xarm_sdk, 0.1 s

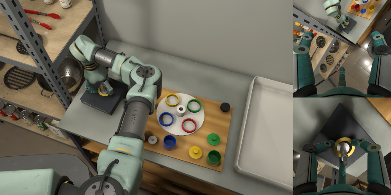R 563 -135 896, -5 -13 -99, -96 29 1, 48, tips 0 -29 145, 29 17 147, -29 18 146. L 373 136 1263, 46 -51 -73, -80 -60 -8, 142, tips 0 82 147, 71 -41 147, -71 -41 147. Base. Camera -30 -308 1784, 52 0 -86, -5 -100 -3
right.set_servo_cartesian([563.5, -134.7, 895.6, 179.6, -7.9, -106.7])
right.set_gripper_position(290)
right.move_thumb(0.0, -28.9, 145.3)
right.move_index(28.8, 17.5, 146.6)
right.move_middle(-29.2, 17.7, 145.9)
left.set_servo_cartesian([372.9, 136.5, 1262.5, -173.8, -42.6, -57.2])
left.set_gripper_position(850)
left.move_thumb(0.0, 82.0, 146.6)
left.move_index(71.1, -41.0, 146.5)
left.move_middle(-71.1, -41.1, 146.5)
base.move(0.0, 0.0, 0.0)

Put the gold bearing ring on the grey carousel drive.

right.set_servo_cartesian([563.1, -136.2, 897.2, 179.7, -7.9, -106.8])
right.set_gripper_position(200)
right.move_thumb(0.0, -25.3, 144.4)
right.move_index(15.9, 14.4, 141.6)
right.move_middle(-17.6, 13.9, 142.9)
left.set_servo_cartesian([373.0, 136.1, 1262.6, -173.6, -42.6, -57.3])
base.move(0.1, 0.0, 0.0)
